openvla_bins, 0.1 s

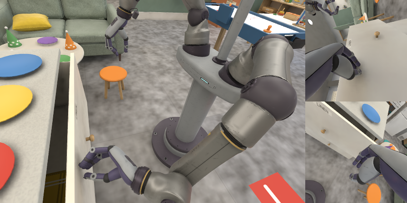R -156 -247 745, 16 66 74, -94 32 -9, 30, tips 16 28 137, 25 75 138, 6 75 138, -14 76 134. L -184 199 440, -95 31 3, 26 84 -49, 8, tips 17 -39 137, 24 -64 138, 6 -64 138, -13 -65 133. Camera 1186, 11 -72 -68

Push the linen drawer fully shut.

128 128 128 128 128 128 72 128 128 128 128 128 128 128 128 128 128 128 128 117 130 124 128 127 127 20 128 128 128 128 128 128 128 128 128 128 128 128
